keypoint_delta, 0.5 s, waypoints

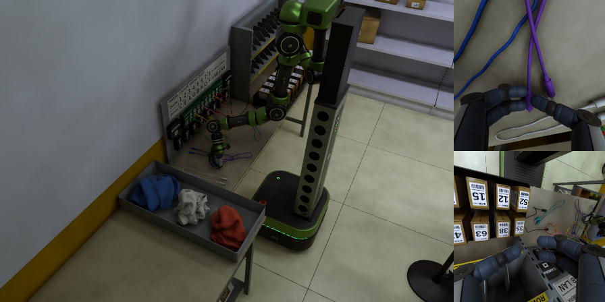R 350 1176 2163, -31 88 -36, -21 -43 -88, 22, tips 0 -20 129, 12 19 131, -12 19 131. L -58 1480 1527, -17 98 -6, 50 3 -87, 4, tips 0 10 127, 12 -11 130, -12 -10 131. Base. Camera 1490, 1 67 74, 100 -1 0

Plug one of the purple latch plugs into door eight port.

R500500500501502504499498496t500500500i500501500m500499500 L512414498475498553480490544t500493496i500506497m500507495 B500500500
